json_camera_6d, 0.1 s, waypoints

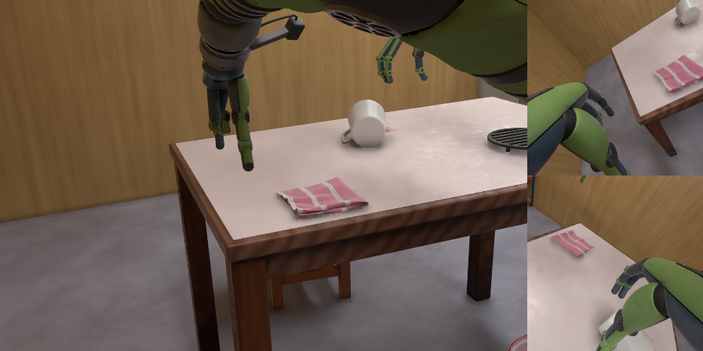R 356 -246 1419, -1 95 31, -94 10 -34, 88, tips 15 -11 143, 23 92 143, 6 92 144. L -45 -36 831, 7 94 33, 38 28 -88, 74, tips 15 21 143, 15 -103 143, 6 -33 81. Camera 452, -7 -94 -33
{"right": {"position": [0.356, -0.246, 1.419], "rotation": [0.351, 0.295, -0.888, -0.936, 0.099, -0.337], "gripper": 0.088, "thumb": [0.015, -0.011, 0.143], "index": [0.023, 0.092, 0.143], "middle": [0.006, 0.092, 0.144]}, "left": {"position": [-0.045, -0.036, 0.831], "rotation": [0.924, -0.185, 0.335, 0.376, 0.281, -0.883], "gripper": 0.074, "thumb": [0.015, 0.021, 0.143], "index": [0.015, -0.103, 0.143], "middle": [0.006, -0.033, 0.081]}}

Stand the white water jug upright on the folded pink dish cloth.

{"right": {"position": [0.353, -0.246, 1.424], "rotation": [0.333, 0.271, -0.903, -0.943, 0.081, -0.323], "gripper": 0.090, "thumb": [0.015, -0.013, 0.144], "index": [0.023, 0.094, 0.144], "middle": [0.006, 0.094, 0.144]}, "left": {"position": [-0.045, -0.036, 0.831], "rotation": [0.924, -0.185, 0.335, 0.376, 0.280, -0.883], "gripper": 0.074, "thumb": [0.015, 0.021, 0.143], "index": [0.015, -0.103, 0.143], "middle": [0.006, -0.033, 0.081]}}
